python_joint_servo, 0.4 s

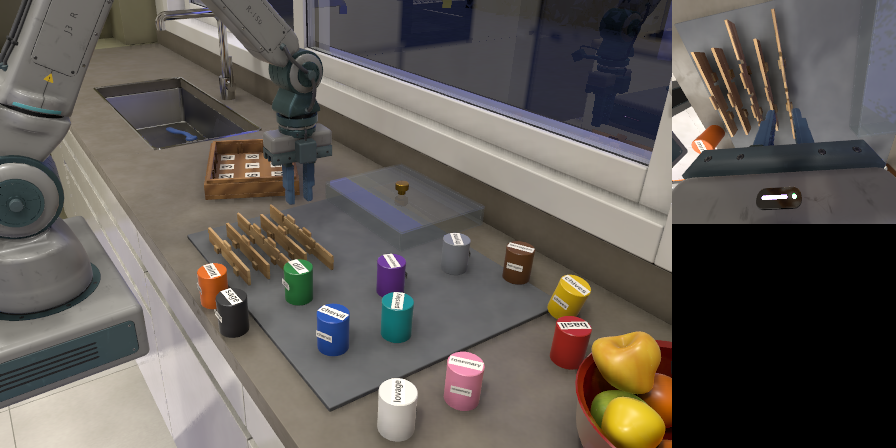R joints 6 22 6 116 -4 42 -80, 499 -4 115, 0 0 -100, 99 -12 0, 24. Torso joints 613. Base. Camera 12 -847 563, 49 74 -46, 83 -56 0
arm.servo_j([0.100, 0.391, 0.110, 2.026, -0.063, 0.732, -1.400])
arm.gripper.move(0.024)
torso.move(0.613)
base.move(0.000, 0.000, 0.000)

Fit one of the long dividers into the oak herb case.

arm.servo_j([0.085, 0.425, 0.137, 2.007, -0.079, 0.716, -1.438])
